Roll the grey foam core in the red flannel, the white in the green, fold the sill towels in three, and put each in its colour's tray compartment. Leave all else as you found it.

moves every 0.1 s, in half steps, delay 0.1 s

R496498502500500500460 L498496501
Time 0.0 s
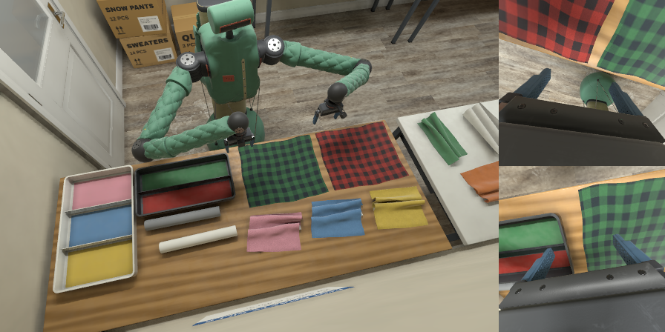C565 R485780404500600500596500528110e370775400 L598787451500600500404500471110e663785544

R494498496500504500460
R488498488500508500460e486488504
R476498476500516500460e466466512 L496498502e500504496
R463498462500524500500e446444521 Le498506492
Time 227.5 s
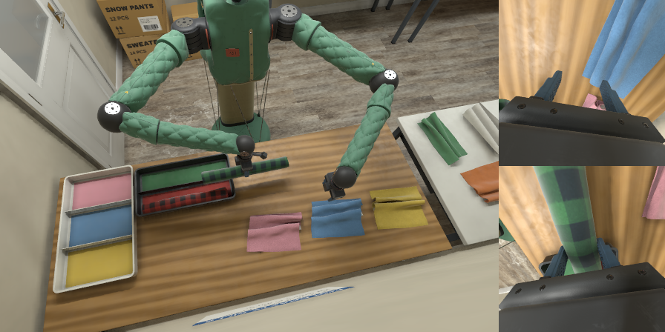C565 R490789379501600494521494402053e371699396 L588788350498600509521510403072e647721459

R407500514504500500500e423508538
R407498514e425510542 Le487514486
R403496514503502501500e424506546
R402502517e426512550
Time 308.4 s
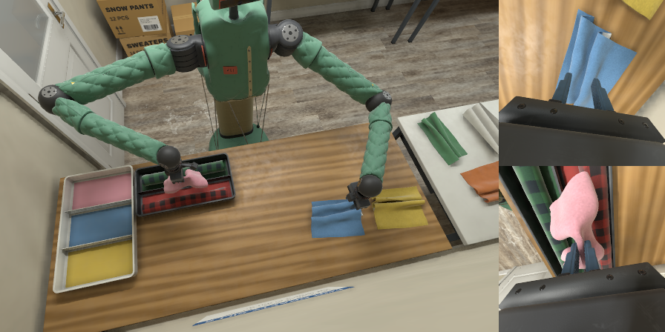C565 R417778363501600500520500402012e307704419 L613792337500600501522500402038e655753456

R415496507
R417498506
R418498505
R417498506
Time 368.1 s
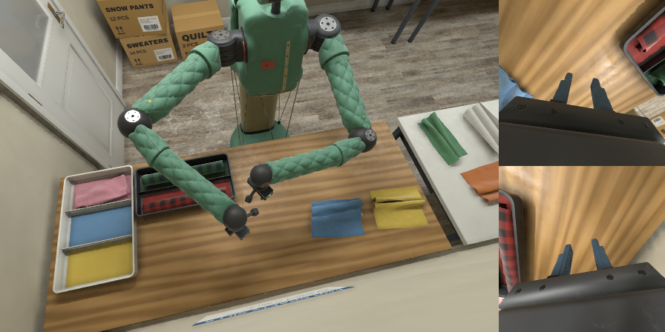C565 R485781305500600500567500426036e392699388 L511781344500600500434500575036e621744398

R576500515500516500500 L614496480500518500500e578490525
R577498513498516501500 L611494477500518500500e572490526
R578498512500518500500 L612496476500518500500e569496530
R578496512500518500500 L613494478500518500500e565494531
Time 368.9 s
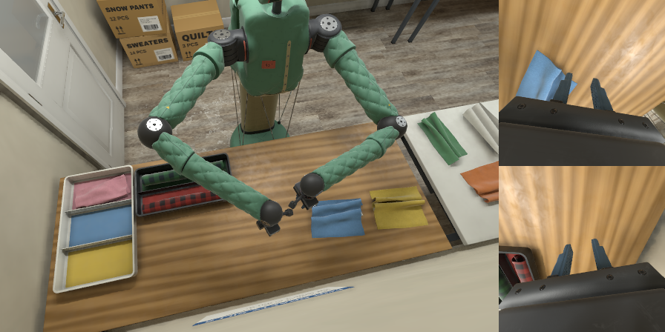C565 R517782309500600500547501412036e412697378 L557781334500600500455500590036e654739412

R574496516500518500500 L616502479500518500500
R576498515500518500500 L615502477499520498500e548492533
R575498514498518501500e572506475 L612502479499520498500e542490529
R577498513498518501500e577506475 L613500478500518500500e538492529
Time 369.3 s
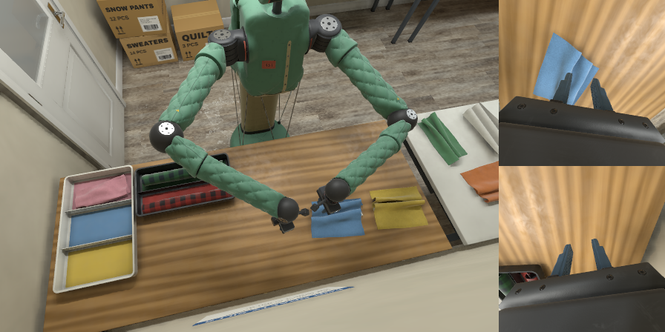C565 R532783312500600500535500406036e422697374 L581782329500600500468500595036e667738420

R588496514500518500500e587508475 L612500479498518501500e535496528
R602504514500520500500e600516473 L612502479498518501500e530496526
R611512515499522498500e610524475 L611510477500516500500e524500522
R611518510499522498500e613528478 L607516474500514500500
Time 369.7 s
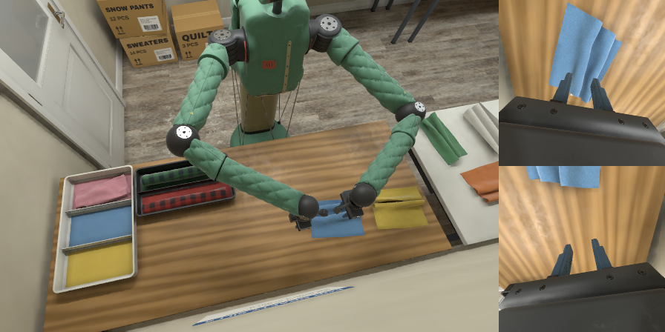C565 R551783314499600500522500402036e437697369 L604783325499600499481500598036e676736427

R604532505500518500500 L600532473499512498500
R595540495500514500500 L593538472499512498500
R584546492499510498500 L587544475499510498500
R571542491499506498500 L575544481e496514500
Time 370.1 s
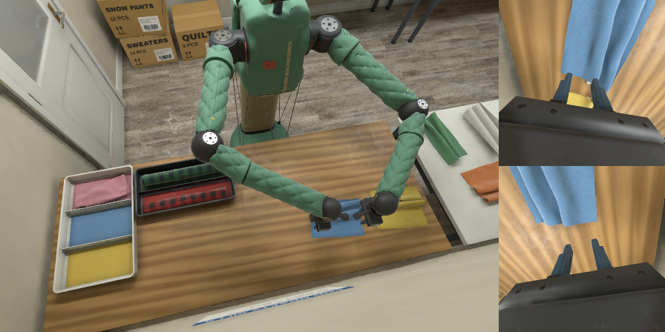C565 R572791314500600501510501400036e458701366 L625790318499600500490500599036e681736432

R550532494497504499500 L551532487499504498500
R533520496 L534518493
R512510497 L516508497
R503502501
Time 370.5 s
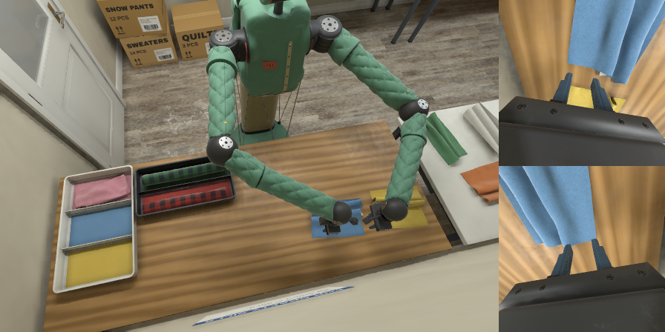C565 R583798312500600500507500400036e470707365 L636797316500600500492500600036e682738434

hold
hold
L498496501
hold
R496498500 L496496500
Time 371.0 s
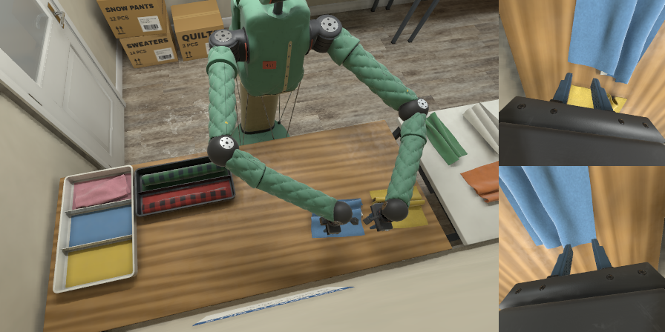C565 R583798312500600500507500400036e471707365 L636798315500600500492500600036e683738434

hold
hold
R496496502
hold
hold
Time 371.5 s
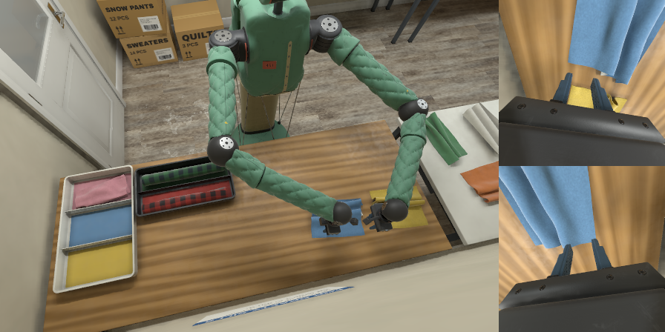C565 R582798312500600500507500400036e471707365 L636798315500600500492500600036e682738434

R496502502 L496502500
R496510500 L493510499
R493522499500502500500 L492520497500502500500
R493532499 L492530497
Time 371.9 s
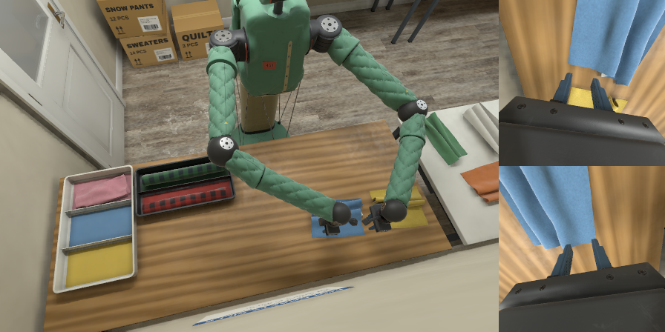C565 R582800312500600500507500400036e471708365 L635799315500600500492500600036e682739433

R490538498 L489538496
R488542499500502500500 L487542495498502501500
R488544497 L486542493
R490542498 L487540495
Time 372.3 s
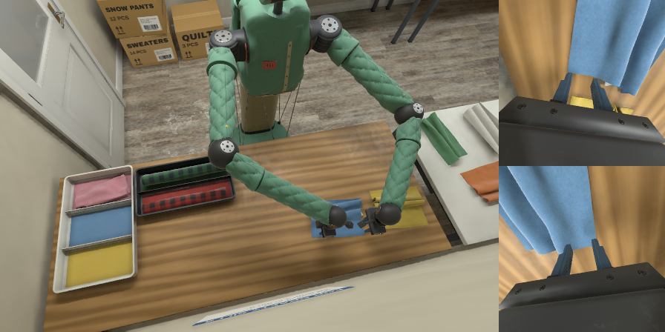C565 R580810311500600500506500400036e471714365 L633809313499600499494501600036e679744432

R493538499 L489536494
R494532501500502500500 L492534497500502500500e470518479
R496524500 L496526500
R498516501 L496516502
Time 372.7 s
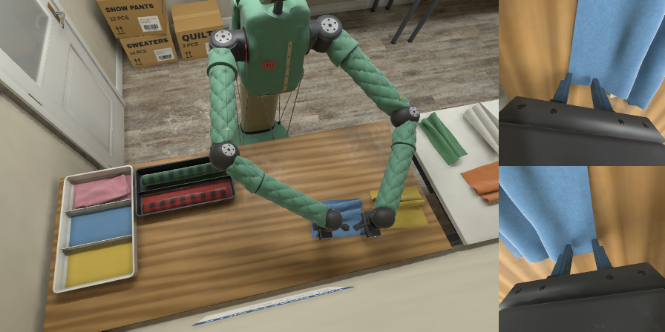C565 R579817310500600500505500400036e472718365 L632816312499600500495500600036e677746431

R499508503 L497508504
hold
hold
hold
R496498502 L498496501
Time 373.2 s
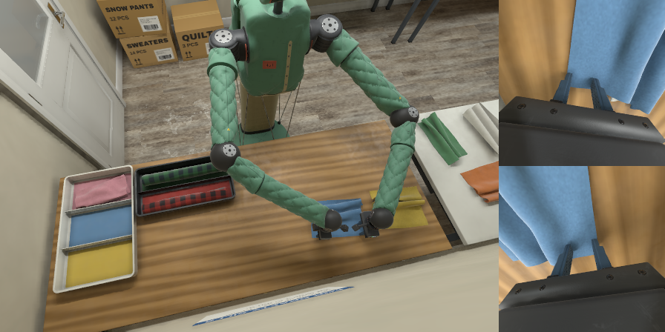C565 R579819311500600500505500400036e472719366 L632818312499600499495501600036e676747431

R498500501 L498500501
R498504501 L498502501
R499504503 L496504502
R497504504 L496502502
R496502502 L496504502
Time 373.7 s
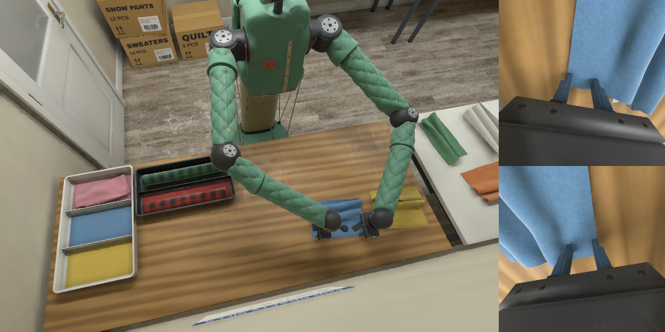C565 R579820310500600500505500400036e473720366 L632819312499600499495501600036e676748431

R496502502
R498502501
hold
hold
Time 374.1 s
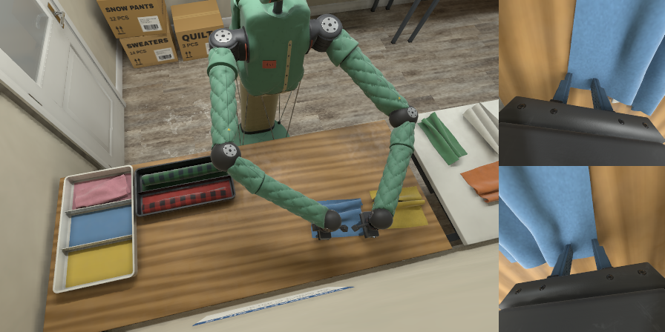C565 R579820310500600500505500400036e473720366 L632819312499600499495501600036e676748431

R498502501500500500495 L499504503500500500495
hold
L496502502500500500495
R496502502499500498495
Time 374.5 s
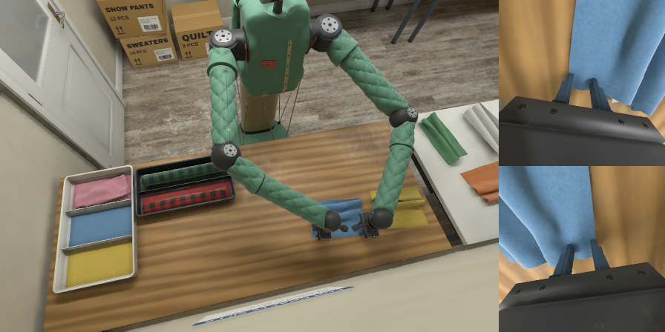C565 R579820310500600500505500400032e473720366 L632819312499600499495501600027e676748431

L496504502500500500495
R496502502500500500495
L499502503500500500495
R498502501498500501495
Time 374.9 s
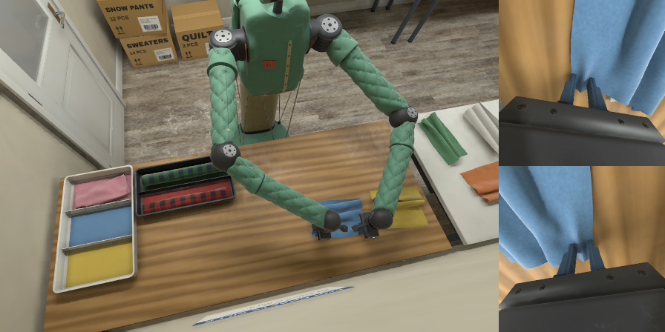C565 R579820310500600500505500400022e473720366 L632819312499600499495501600018e676748431

L499504503499500498495
R497502504500500500495
L497502504500500500496
R498504501500500500496
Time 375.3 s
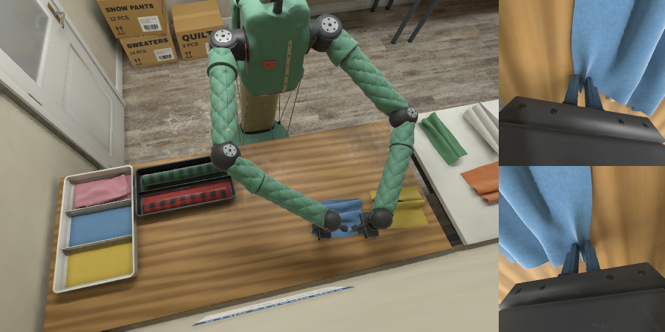C565 R579820310500600500505500400013e473720366 L632819312499600499495501600008e676748431

L497504504500500500497
R496502502500500500497
hold
hold
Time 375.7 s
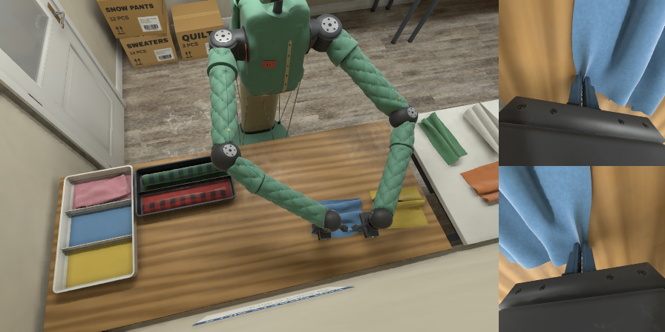C565 R579820310500600500505500400004e473720366 L632819312499600499494501600004e676748431

L499502503502500499497
R496502502500500500497
hold
L499502503500500500505
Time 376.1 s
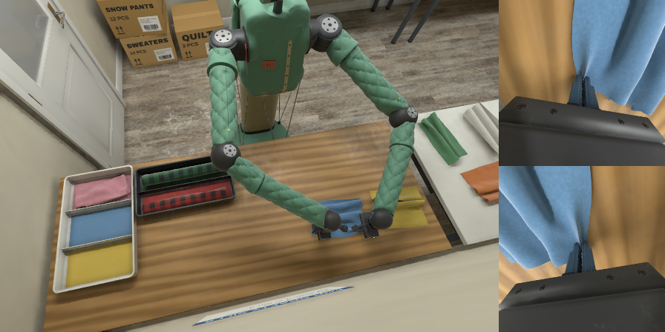C565 R579820310500600500505500400004e473720366 L632819312499600500495500600004e676748431

R498502501500498500505
hold
hold
hold
